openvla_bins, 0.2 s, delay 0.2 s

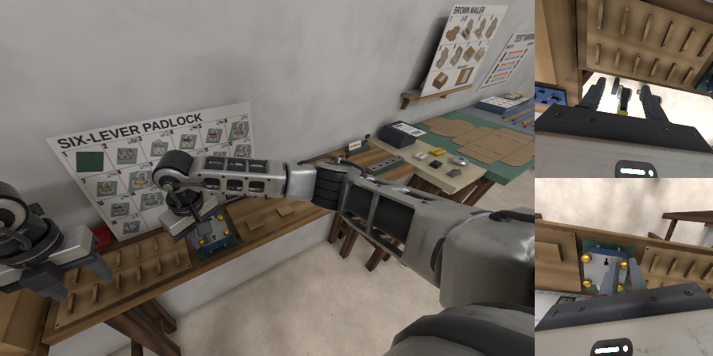R -162 149 491, 0 77 64, -64 49 -59, 20. L -345 199 380, 0 77 64, 88 -30 37, 61. Base. Camera 488, 0 -77 -64

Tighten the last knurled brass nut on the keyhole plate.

128 128 128 129 59 69 46 128 128 128 128 128 128 142 128 128 128
